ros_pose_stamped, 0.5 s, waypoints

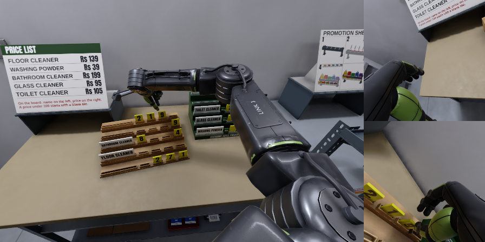R 631 -290 174, -8 -34 -94, 93 -37 6, 17, tips 15 31 124, 24 63 125, 7 63 125, -10 40 66, -21 39 59. L 450 277 335, 0 0 -100, -100 0 0, 96, tips 15 12 123, 21 -106 124, 4 -106 125, -13 -107 122, -28 -104 102. Base. Head -36 40. Camera 93 -49 569, 62 -45 -64, -59 -81 0
right_pose: {position: {x: 0.6315, y: -0.2905, z: 0.1736}, orientation: {x: 0.817, y: 0.549, z: -0.128, w: 0.121}}
right_gripper: {position: 0.0171}
right_thumb: {thumb_x: 0.0147, thumb_y: 0.0308, thumb_z: 0.1244}
right_index: {index_x: 0.0239, index_y: 0.0628, index_z: 0.1249}
right_middle: {middle_x: 0.0066, middle_y: 0.0630, middle_z: 0.1252}
right_ring: {ring_x: -0.0096, ring_y: 0.0402, ring_z: 0.0660}
right_little: {little_x: -0.0214, little_y: 0.0391, little_z: 0.0594}
left_pose: {position: {x: 0.4504, y: 0.2768, z: 0.3348}, orientation: {x: 0.707, y: -0.707, z: 0.000, w: 0.001}}
left_gripper: {position: 0.0960}
left_thumb: {thumb_x: 0.0151, thumb_y: 0.0120, thumb_z: 0.1231}
left_index: {index_x: 0.0211, index_y: -0.1057, index_z: 0.1242}
left_middle: {middle_x: 0.0040, middle_y: -0.1062, middle_z: 0.1253}
left_ring: {ring_x: -0.0125, ring_y: -0.1069, ring_z: 0.1215}
left_little: {little_x: -0.0281, little_y: -0.1044, little_z: 0.1022}
base: {forward: 0.0000, left: 0.0000, turn_left: 0.000}
head: {pan: -0.625, tilt: 0.698}

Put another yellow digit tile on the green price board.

right_pose: {position: {x: 0.6447, y: -0.2549, z: 0.1642}, orientation: {x: 0.815, y: 0.552, z: -0.126, w: 0.121}}
right_gripper: {position: 0.0173}
right_thumb: {thumb_x: 0.0148, thumb_y: 0.0303, thumb_z: 0.1243}
right_ring: {ring_x: -0.0096, ring_y: 0.0402, ring_z: 0.0655}
right_little: {little_x: -0.0212, little_y: 0.0391, little_z: 0.0594}
left_pose: {position: {x: 0.4503, y: 0.2766, z: 0.3348}, orientation: {x: 0.707, y: -0.707, z: 0.000, w: 0.001}}
base: {forward: -0.0001, left: 0.0000, turn_left: 0.000}
